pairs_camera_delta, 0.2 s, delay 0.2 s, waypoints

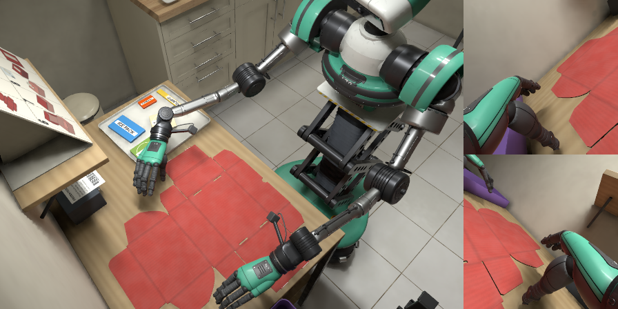R -238 95 1068, -8 95 31, -18 29 -94, 96, tips 15 -12 123, 21 106 124, 4 106 125, -13 107 122, -28 104 102. L 14 347 876, -35 71 62, 83 -8 56, 96, tips 15 12 123, 21 -106 124, 4 -106 125, -13 -107 122, -28 -104 102. Base. Camera 1785, -3 -60 -80

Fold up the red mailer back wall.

R: position x=-1 y=+7 z=+10 rotation rx=+0.0 ry=-0.1 rz=+0.2 thumb thumb_x=+0 thumb_y=+0 thumb_z=+0 index index_x=+0 index_y=+0 index_z=+0 middle middle_x=+0 middle_y=+0 middle_z=+0 ring ring_x=+0 ring_y=+0 ring_z=+0 little little_x=+0 little_y=+0 little_z=+0 | L: position x=+0 y=+7 z=+9 rotation rx=+0.3 ry=-0.4 rz=+0.1 thumb thumb_x=+0 thumb_y=+0 thumb_z=+0 index index_x=+0 index_y=+0 index_z=+0 middle middle_x=+0 middle_y=+0 middle_z=+0 | base forward=+0 left=+0 turn_left=-0.1
